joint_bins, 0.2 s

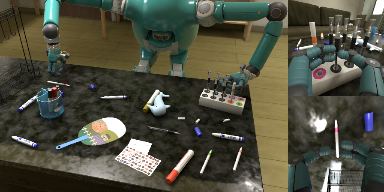R joints -31 104 58 106 97 -70 26, 463 -476 515, 0 1 -100, 100 -9 0, 18, tips 0 -18 129, 12 17 131, -12 17 131. L joints 94 110 -125 117 70 74 83, 457 362 547, 81 -59 0, -59 -81 0, 3, tips 0 11 129, 12 -9 130, -12 -8 130. Torso joints 105. Base. Camera 1643 236 1277, -80 -18 -57, -22 98 0

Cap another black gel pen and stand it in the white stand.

128 128 128 128 128 128 128 37 128 128 128 128 128 128 128 128 128 128 128 128 128 128 128 128 0 128 132 132 128 125 130 128 125 130 128 128 128 128
